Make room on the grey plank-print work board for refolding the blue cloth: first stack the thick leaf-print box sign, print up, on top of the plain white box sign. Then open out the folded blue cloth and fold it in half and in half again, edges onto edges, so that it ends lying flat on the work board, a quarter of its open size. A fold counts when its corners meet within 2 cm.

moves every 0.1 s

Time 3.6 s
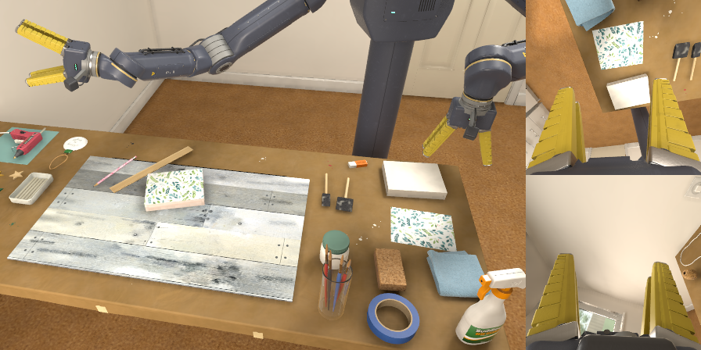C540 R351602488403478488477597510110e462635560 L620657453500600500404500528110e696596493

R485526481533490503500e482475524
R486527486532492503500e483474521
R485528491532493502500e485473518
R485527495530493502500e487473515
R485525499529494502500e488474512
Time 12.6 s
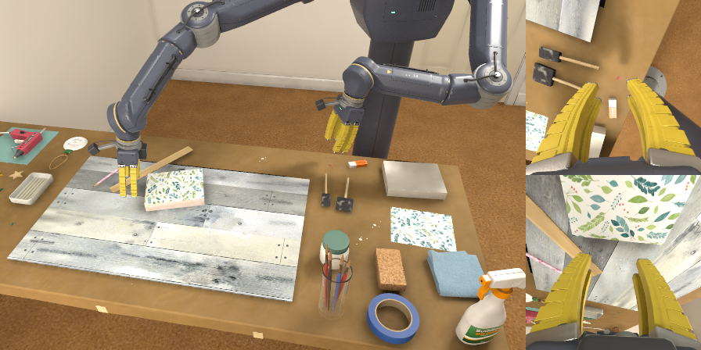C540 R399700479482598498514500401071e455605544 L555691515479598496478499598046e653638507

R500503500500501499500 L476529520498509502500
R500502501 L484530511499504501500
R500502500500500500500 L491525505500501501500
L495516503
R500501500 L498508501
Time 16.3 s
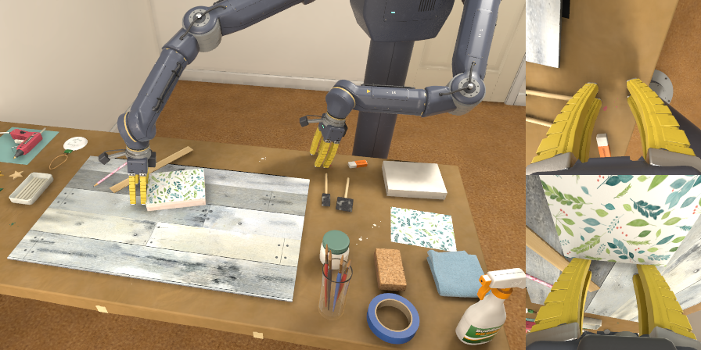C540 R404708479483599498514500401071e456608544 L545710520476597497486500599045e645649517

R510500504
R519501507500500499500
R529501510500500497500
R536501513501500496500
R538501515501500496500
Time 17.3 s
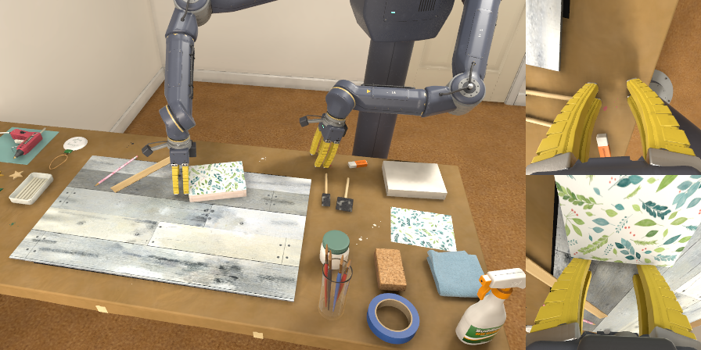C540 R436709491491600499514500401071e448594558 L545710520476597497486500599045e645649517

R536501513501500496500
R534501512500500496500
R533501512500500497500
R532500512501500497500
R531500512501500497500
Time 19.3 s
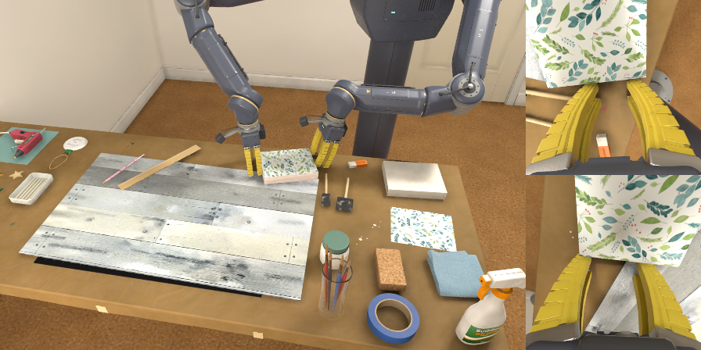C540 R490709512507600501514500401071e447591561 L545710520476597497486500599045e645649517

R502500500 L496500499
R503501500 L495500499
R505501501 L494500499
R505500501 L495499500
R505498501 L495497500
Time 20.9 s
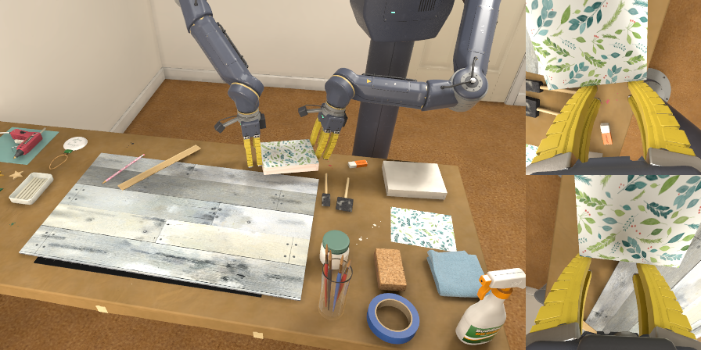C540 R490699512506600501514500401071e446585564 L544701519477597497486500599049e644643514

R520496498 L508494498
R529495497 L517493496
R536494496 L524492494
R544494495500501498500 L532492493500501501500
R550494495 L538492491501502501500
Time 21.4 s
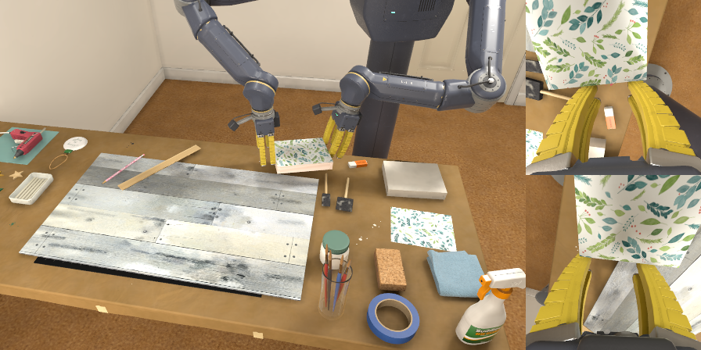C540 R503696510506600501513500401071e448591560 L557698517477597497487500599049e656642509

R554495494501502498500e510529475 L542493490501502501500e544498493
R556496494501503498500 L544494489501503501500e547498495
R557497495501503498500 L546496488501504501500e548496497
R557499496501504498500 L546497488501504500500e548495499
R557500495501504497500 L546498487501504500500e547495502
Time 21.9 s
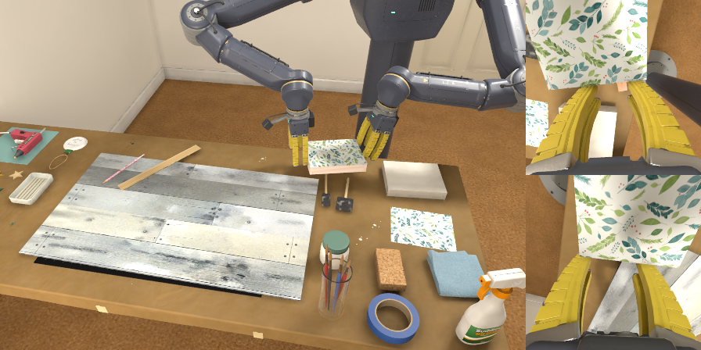C540 R529695507506600501507501400071e455607546 L583695511477597499493499600049e682639506

R558500496501504497500 L546498487502504500500e547495504
R557499496501504498500 L545498488502504501500
R557499496501504498500 L545498488501504501500
R557499495501504498500 L545498488501504501500
R557499495501504498500 L544498488502504500500
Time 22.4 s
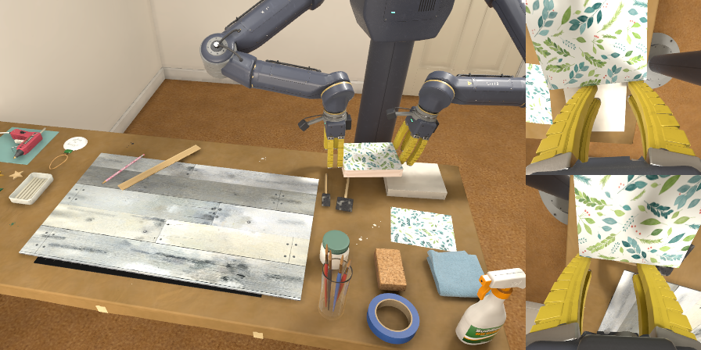C540 R556695504507600503499503400071e470624527 L610695504478598502501498600049e709635510

R557499495501504498500 L545499488502504500500
R557499495500504497500 L544498488501504501500e540493516
R554499495500504498500 L541498489501504501500e536494517
R549500496501503498500 L537500491501504501500
R541504496500502498500 L529505493
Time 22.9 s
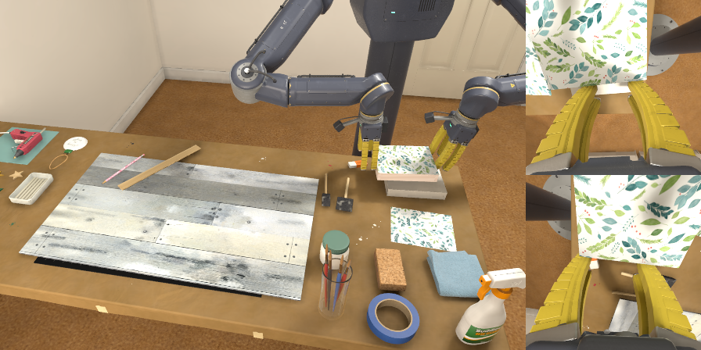C540 R581695502508600504491504400071e491634511 L636695497479598506509496600049e730630519

R532510498500502498500 L520510496501501501500
R522512498 L510512498
R515510498 L503511499
L498506501
R507501500 L495501502
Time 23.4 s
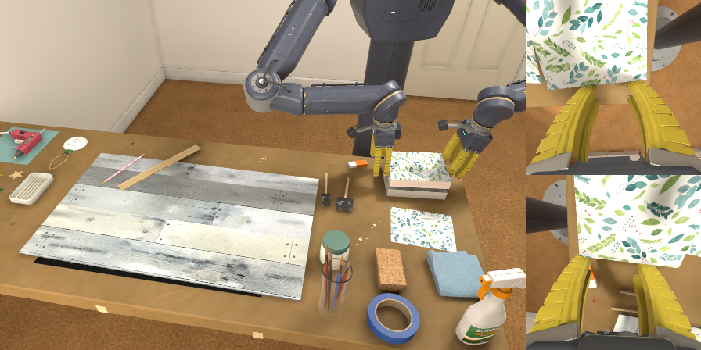C540 R590700501509600504490505401071e499639508 L644700495479598507510495599049e735632524

R506499500
hold
R505499500
R505502500 L493502502
R505504500 L493505502
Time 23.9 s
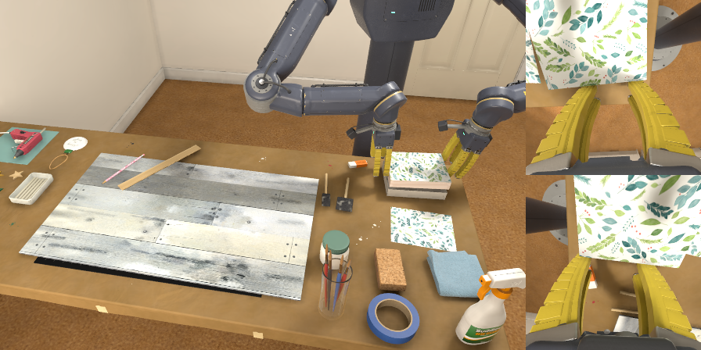C540 R590701501509600504490505401071e499639508 L644701495480598506510496599049e735632524

R505505500 L493507502
R505505500 L493506502
R505505500 L493505502
R505504500 L493504502
hold
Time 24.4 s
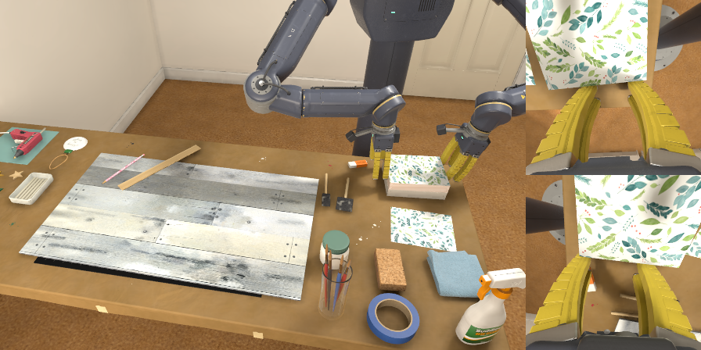C540 R590704501509599504490505401071e499641510 L644704495480598507510495599049e735634524

hold
hold
R499500501499500500490 L495499501
R493495501499500500490 L498499501
R490483501499500499490 L502499500
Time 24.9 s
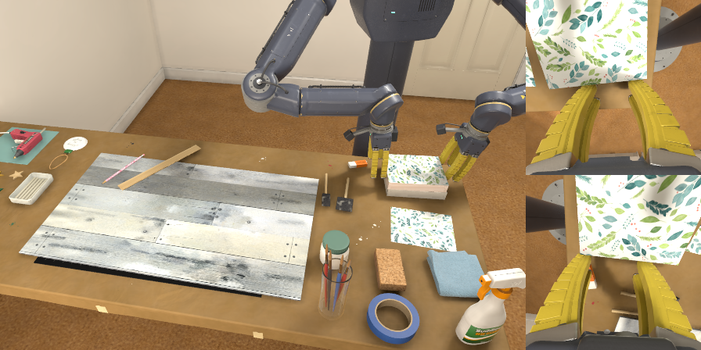C540 R588702501509599503490504401069e497640510 L643703496479597507510495599050e735634525

R490471498500501499500 L505499499500500500500
R492465488500506500476e492479491 L506497499
R496471482499508500500 L506497499
R499485489500505500500
hold
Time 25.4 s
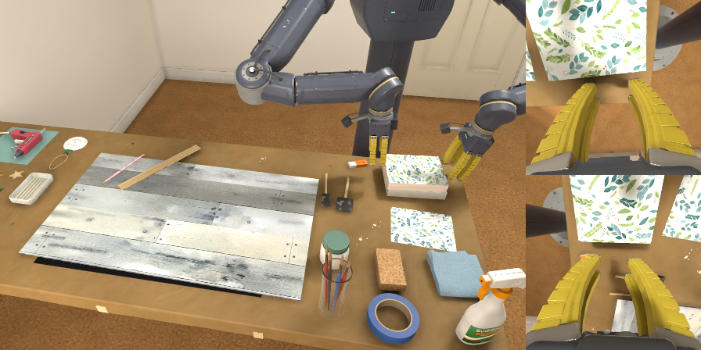C540 R585689496511599502482504402043e493631507 L646702495479597507510495599050e737633525

hold
R502500492500504500500 L500498500
R505499482499508499500 L501495500
R508499469498514499500 L501492500
R510500460498519499500 L501490500
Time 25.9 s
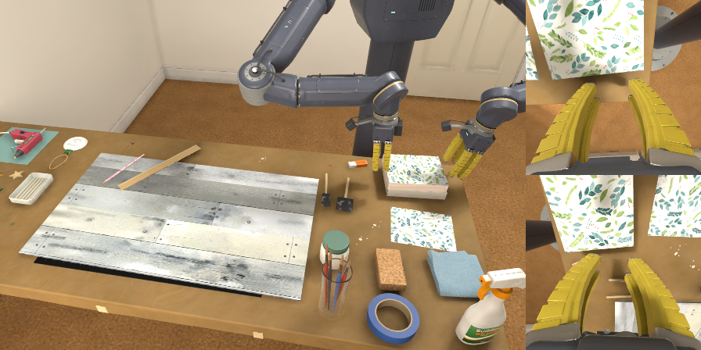C540 R588689487511599499466503406043e496631505 L646700495479597507510495599050e737632525

R512499453497521499500 L501489500
R513499450497523499500 L502486500
R513499449497524499500e521502488 L502484500
R513499448496524499500 L503482500
R513499448496524499500 L504480501
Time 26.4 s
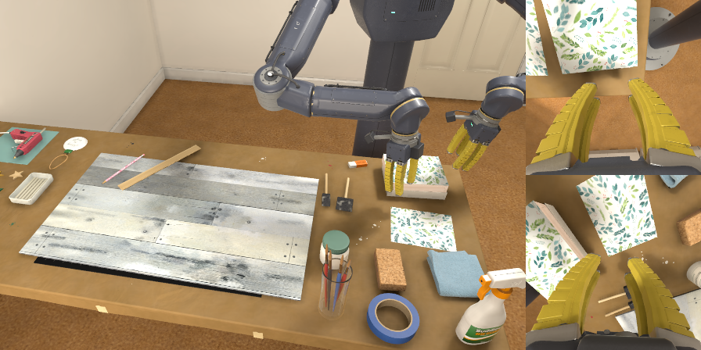C540 R595688459510599489430500429043e507631498 L647691495479597506510496599050e739626523

R513499448496524498500 L504479501
R513499448496524498500 L505479502
R513499448496524499500 L505480503
R513499448496524499500 L506482503
R513499448496524499500 L506485503
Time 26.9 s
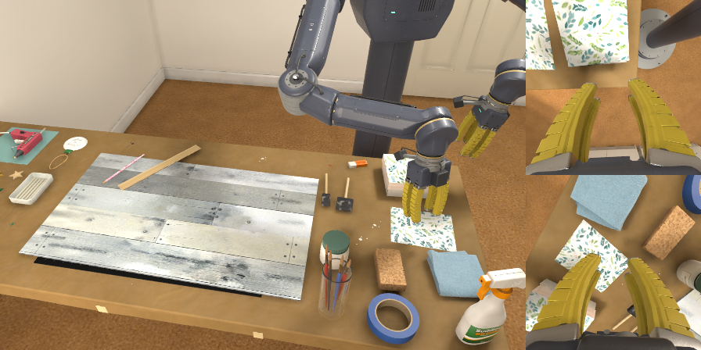C540 R602688431506598480406499466043e523629489 L650681497479597507510496599050e743618522

R513499448496524499500 L505487502500500499500
R513500449496524499500 L504489502
R511507458496520499500 L504491502
R508514468497515499500 L504492501
R504517482498509499500 L502495501
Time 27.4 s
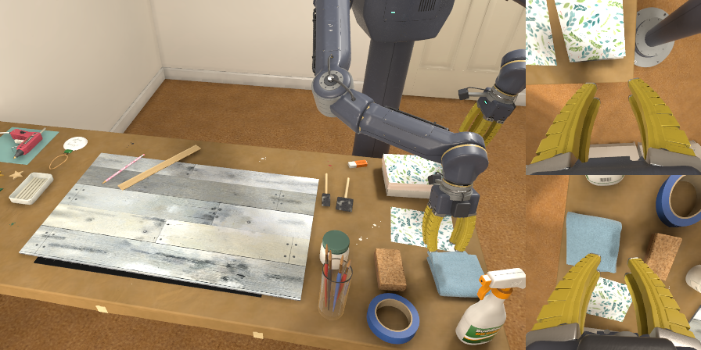C540 R607692409500597476400500502043e545627484 L652675498480598506510496599050e745614522

R501515493498503500500 L501497501
R501510499 L500498501
hold
hold
R499500500
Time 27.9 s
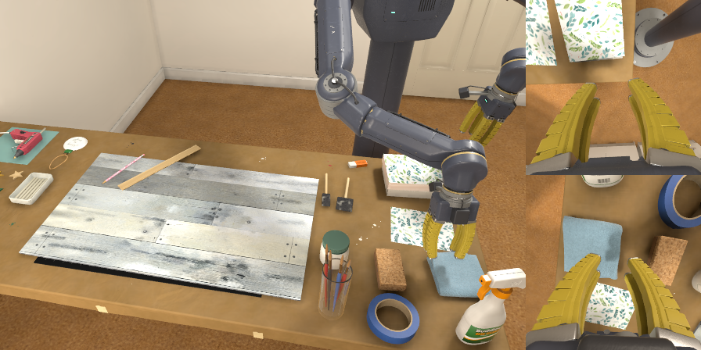C540 R608695408499597474400500503043e547629484 L652675498479598507510495599050e746613522

R499502500
R500509500
R500517499
R500523499
R500525499
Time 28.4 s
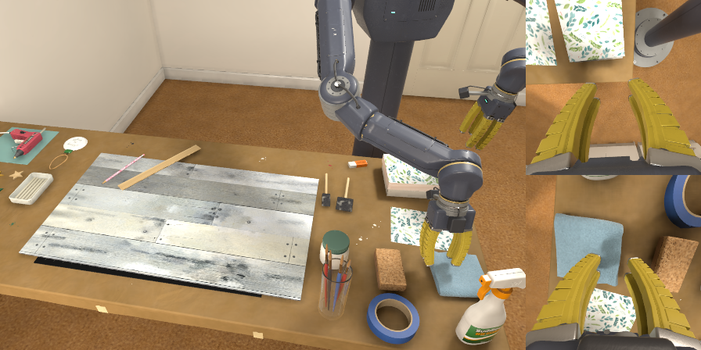C540 R607703408499597474400500503043e549632485 L652675498480598507510495599050e746613522

R501520500
R500512500
R500505500
R500502500
hold
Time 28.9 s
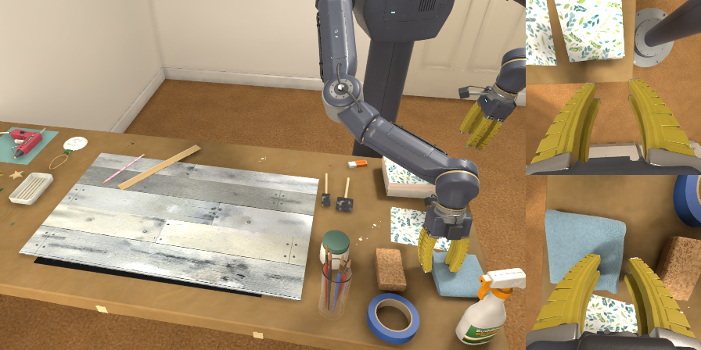C540 R607708408499597474400500503043e552634487 L652675498479598507510495599050e746613522

hold
R500500500500500500460
R500500500500500500460
R500500500500500500460
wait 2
R500500500500500500460
hold
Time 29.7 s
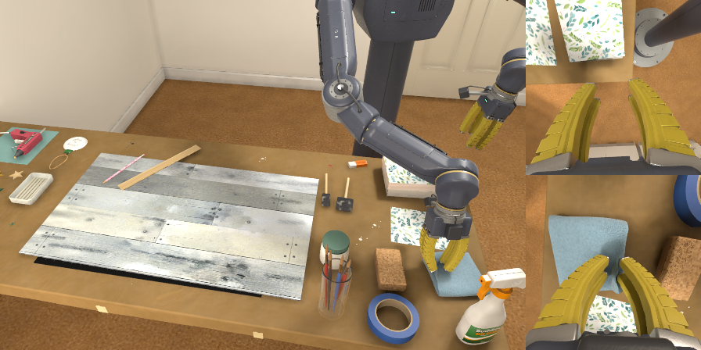C540 R607707408499597474400500503009e552634487 L652675498479598507510495599050e746613522

hold
hold
hold
hold
hold
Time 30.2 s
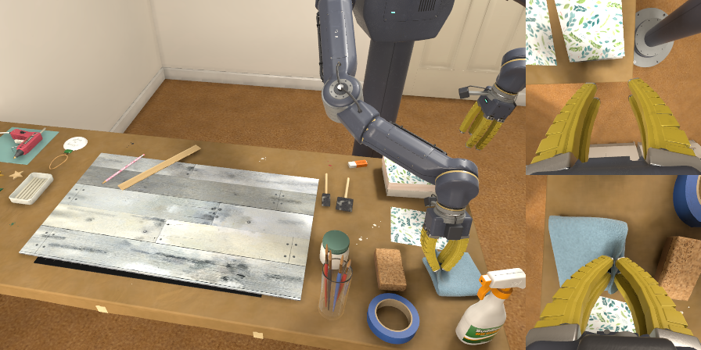C540 R607707408499597474400500503002e552634487 L652675498479598507510495599050e746613522

R500491500
R501481500
R502469498
R504461495
R509453491
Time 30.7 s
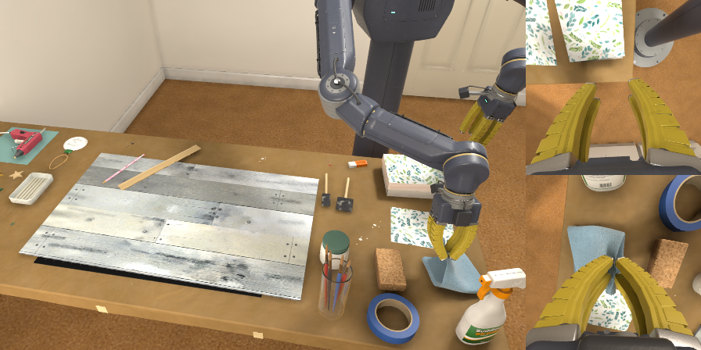C540 R609693407500597474400500503002e549629484 L652675498479598507510495599050e746613522

R514450489
R515447489
R512446491
R509444496 L500500500
R508444501e500468490
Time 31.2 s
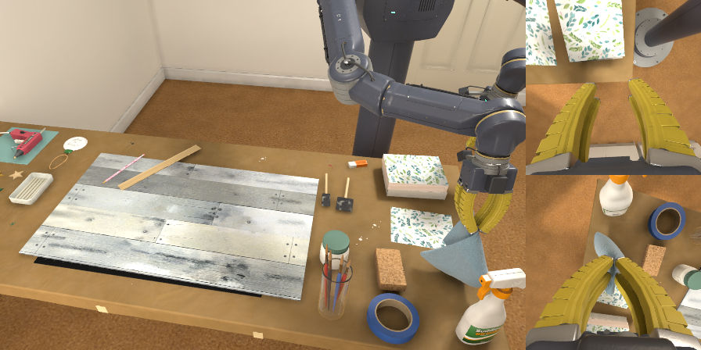C540 R615663403500597474400500503002e554615478 L652675498479598507510495599050e746613522

R505445504
R503445506
R496448512
R486455518501501500500
R472472527
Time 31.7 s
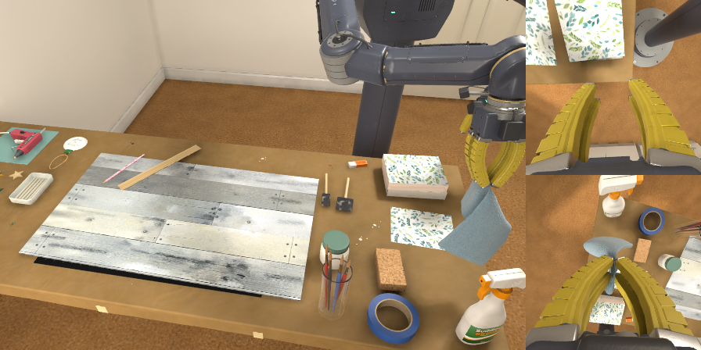C540 R613636409499596473400500503002e547600475 L652675498479598507510495599050e746613522

R463489534501501500500
R458498537501501500500
R457501538
R456502538502502501500
R456502538e449498519
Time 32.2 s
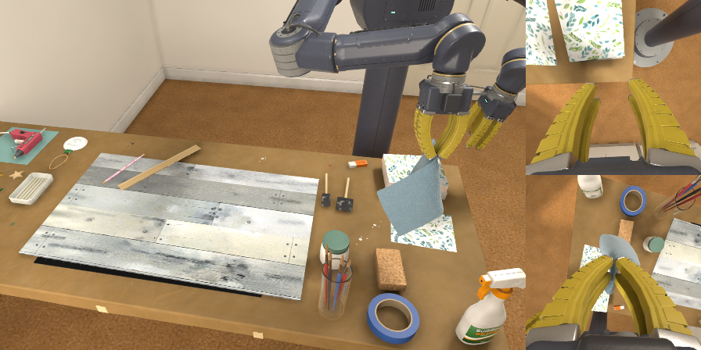C540 R590635429498596473400500506002e518597481 L652675498479598507510495599050e746613523

R457502538e451499521
R457502538501501500500e451498524
R456502538501502500500e452497527
R456504538
R454507533
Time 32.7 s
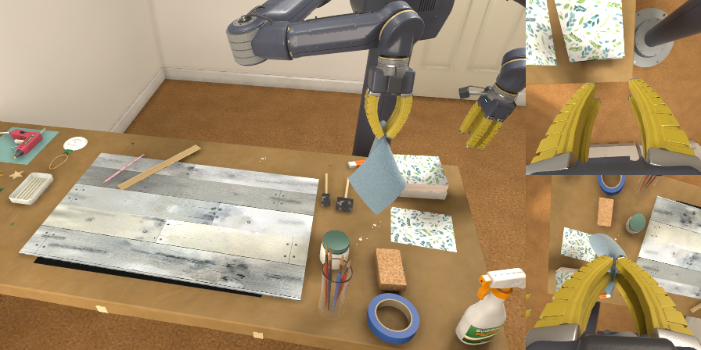C540 R567635449498596473400500507002e492597494 L652675498479598507510495599050e746613522

R453512527502499500500
R451519518501497500500
R452524509501496500500
R454529500501495500500e471517538
R456531494500495500500e476517535
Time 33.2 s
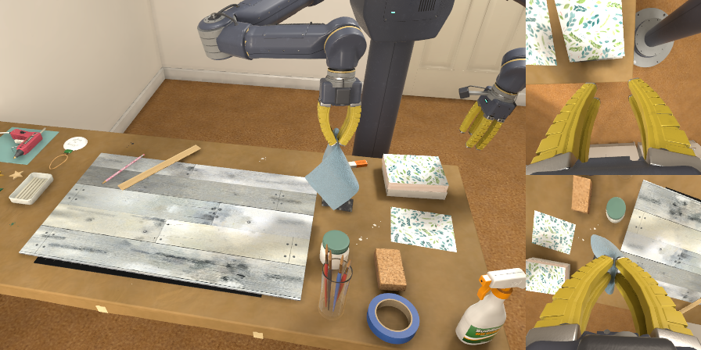C540 R542647455500597475400500500002e471602514 L652675498479598506510495599050e746613522

R457533493499495501500
R460534497499494501500
R469535510
R478535524499498500500
R487534535
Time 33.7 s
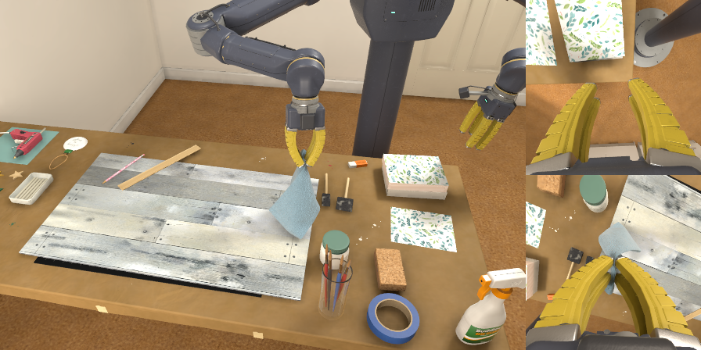C540 R525666460501596474400500493002e461606532 L652675498479598507510495599050e746613522

R493531540500499500500
R495531542
R495531542
R494531541
R495530541
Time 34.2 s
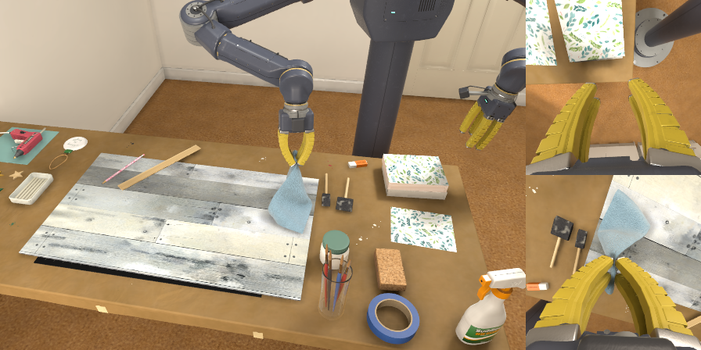C540 R522683482501596474400499493002e454605546 L652675498479598507510495599050e746613522

R495528542
R495525542
R494521543
R494518543
R494516543
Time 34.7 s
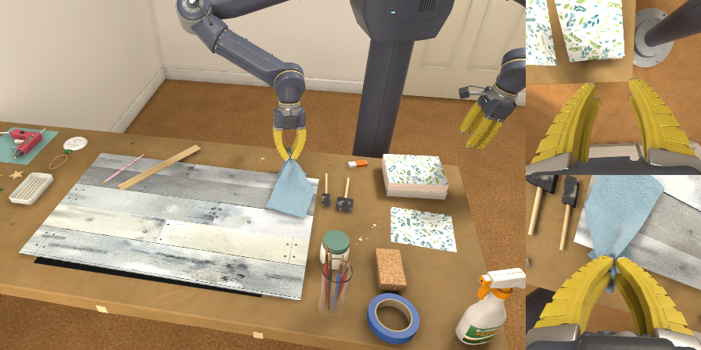C540 R519695505501596474400500493002e450600556 L652675498479598507510495599050e746613522

R495515543
R495514544
R495514543
R495514541
R495513538
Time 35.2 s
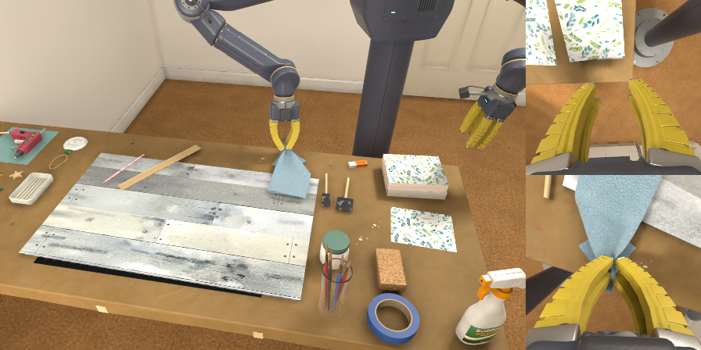C540 R516703528502596474400500493002e448596563 L652675498479598507510495599050e746613522

R496510529
R498507519
R499503509
hold
hold
hold
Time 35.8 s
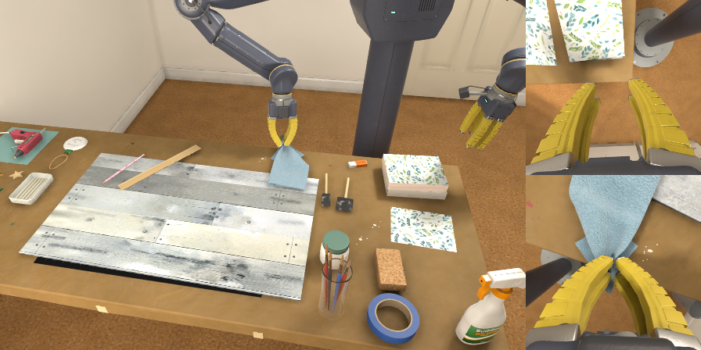C540 R515705535502597474400500493002e447595565 L652675498479598507510495599050e746613522

R500498499500500500530 L492500498500500500484
R500495500 L482501495
R500489500503501499500 L470502492499500501500
R500483500506503498500 L461502490e467510479
R500475495511506497500 L456502488
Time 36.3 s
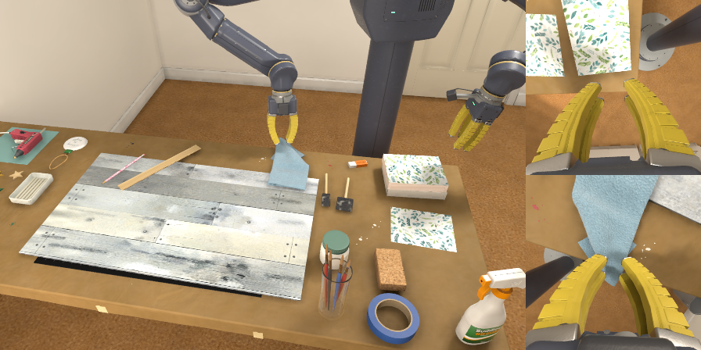C540 R515701535502598478400501495029e447591565 L641676495479598506510496599036e736615515

R502471491515508496500 L454502487499500501500
R506477476514508496500 L453502487
R509489459512506496500 L451502487499501501500
R511497449511505496500 L449503486499501502500e454508483
R512499448510505497500 L449503486e453510486
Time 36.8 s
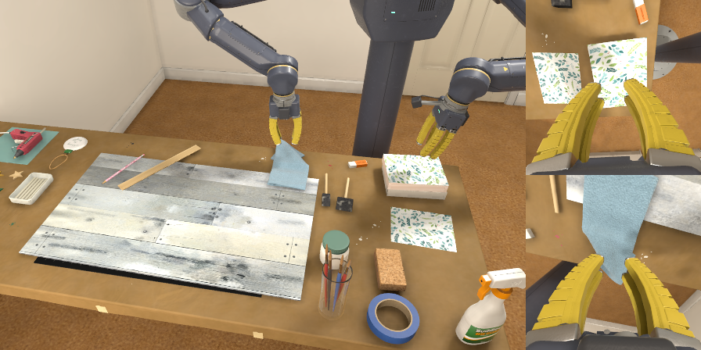C540 R518691519508600501401508509033e448594559 L614677487478597506511497599036e712618503

R512498449509505498500 L449502486498500502500
R512499448509505497500 L448502486
R512499448509505497500e521530462 L450503487
R512499448509505498500 L450503486499500501500
R511504454507504498500 L454503487498500502500
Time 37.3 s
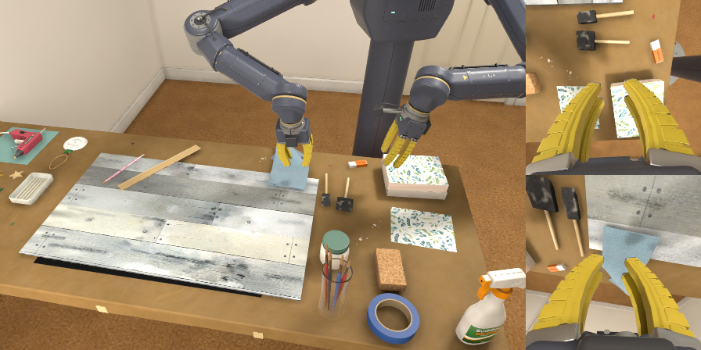C540 R525690491513598518402510519033e458612540 L587678480476597505512498599036e685620497

R509513465506503498500 L460502490
R505517479 L471501493
R502517491501501500500 L482501495
R500511499 L492501497
hold
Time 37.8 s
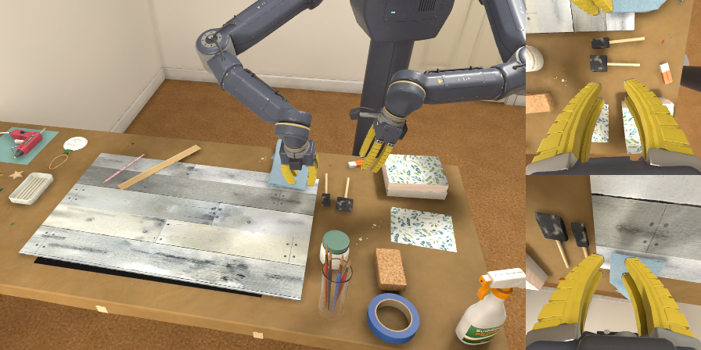C540 R527697480516596524403511523033e466620532 L573679476475597503512500599036e671620497

hold
hold
L500500500
R500501501
R501504505
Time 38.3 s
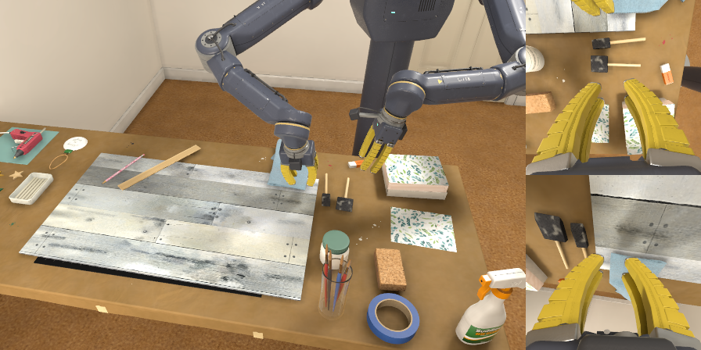C540 R527698481516596523403510523033e466620532 L573679476475597503512500599036e671620497

R502508511
R503512517
R503515521500499500500
R504515520
R503514517
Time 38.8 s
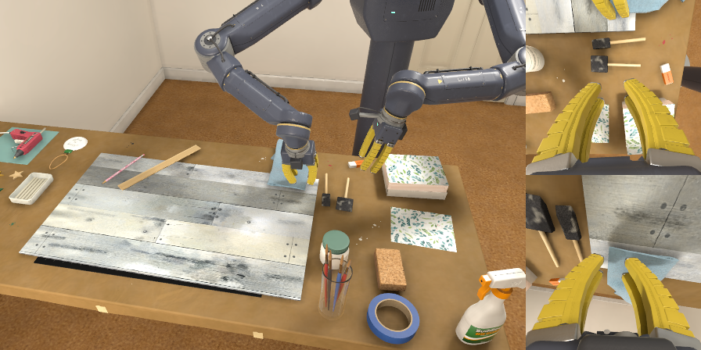C540 R529704489515596523403510522033e464622536 L573679476475597503512500599036e671620497

R502512511
R501509504
R501506501
R500503500
R500502500
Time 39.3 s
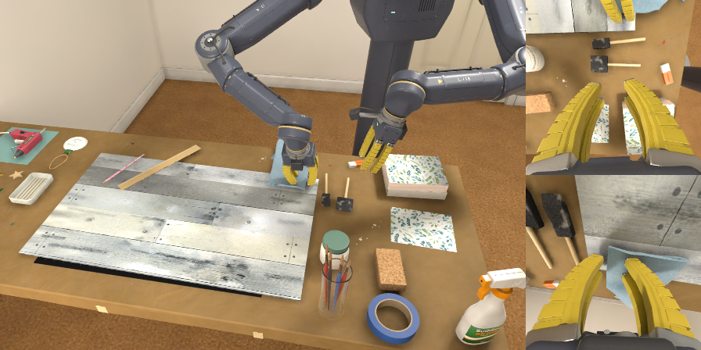C540 R529708492515596523403510522033e464623538 L573679476475597503512500599036e671620497

hold
R500502500500499500467
hold
R500502500500500499500
hold
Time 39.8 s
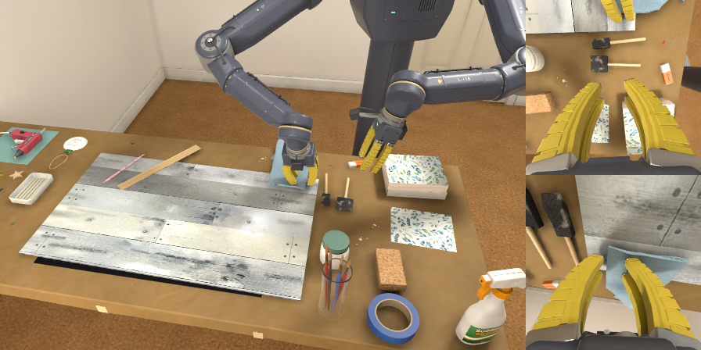C540 R529708492515596523403510522031e464623537 L573679476475597503512500599036e671620497

hold
R501501500
hold
hold
hold
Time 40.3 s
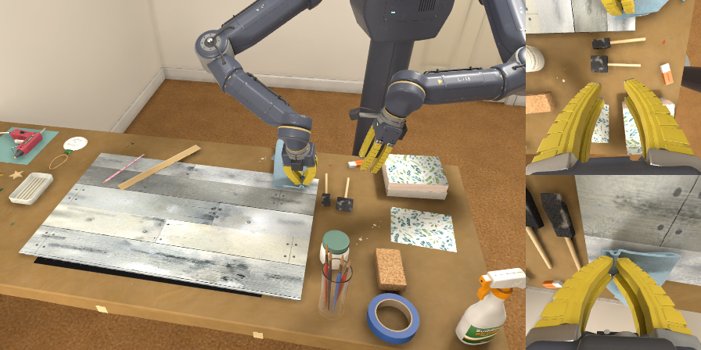C540 R529708492515596523403510522001e464623538 L573679476475597503512500599036e671620497

hold
R499497501501500502500 L494503502500500503500
R497492502501499505500 L486506505501500507500
R493485504501499506500 L477509509502501511500
R488479507502499506500 L468512512502501515500
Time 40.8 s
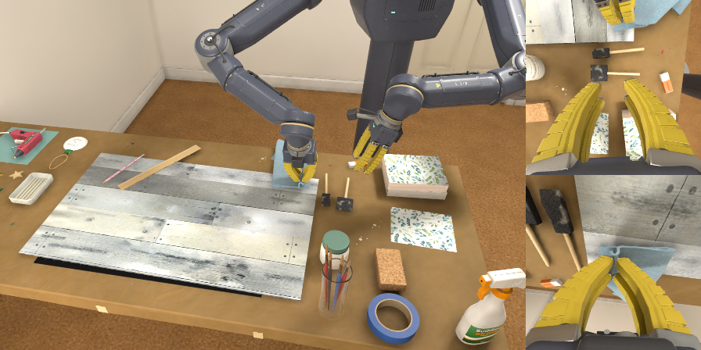C540 R528705493510597524402505521001e464621537 L567681478466594505512500599036e670626499

R483477511501500502500 L461516514502501517500e489540521
R480478513499501496500 L459517514501500516500e484540524
R477481516498502490500 L459517514501500513500
R475485517498502486500 L462516512501500510500
R474490516498502485500 L466515509500500507500
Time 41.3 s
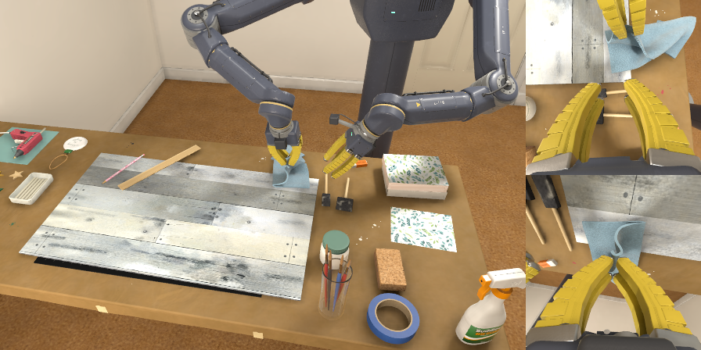C540 R517694501520596522404515522001e453606549 L546690485444582508513499599036e660643510

R474494516498502485500 L469514508500500505500
R477498514498501487500 L472513507
R481500511497501490500 L475512506
R488500507498501493500 L480510505
R492500505499501496500 L485507503
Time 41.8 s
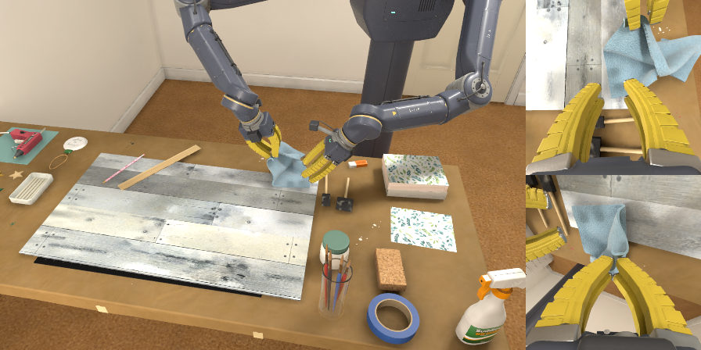C540 R506692507540590517410536524001e448591560 L532697488440580509514499599036e647647515

L492504501
R499500501
hold
hold
hold
Le502496496
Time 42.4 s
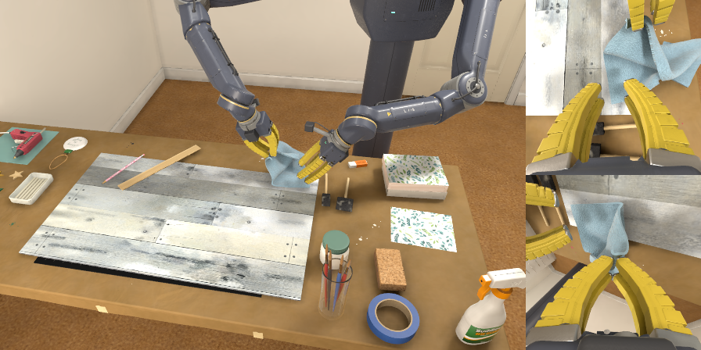C540 R505692508541590517410537524001e447590560 L530698489440580508513500599036e645647516

Le504490491
Le504487489
L499502500e502489492
L497509500500498500500e497497499
L495517501500496499500
